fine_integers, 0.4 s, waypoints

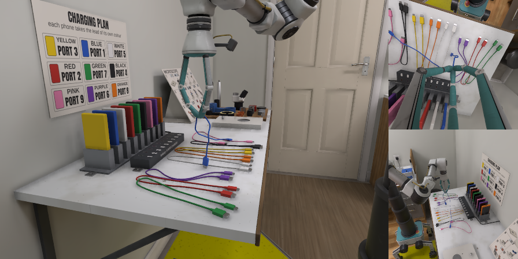R 471 -68 161, 0 0 -100, 26 97 0, 0, tips 0 -7 199, 4 1 201, -3 1 201. Base. Camera 283 562 286, 30 -92 -25, -95 -30 -2
47142,-6816,16086,4096,31117,35,0,0,-692,19916,373,142,20074,-340,84,20076,0,0,0

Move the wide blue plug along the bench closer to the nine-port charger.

55690,-9320,5771,9368,29920,-1,2675,0,1005,19239,-2085,-1256,18814,2134,-1296,18814,2,0,0
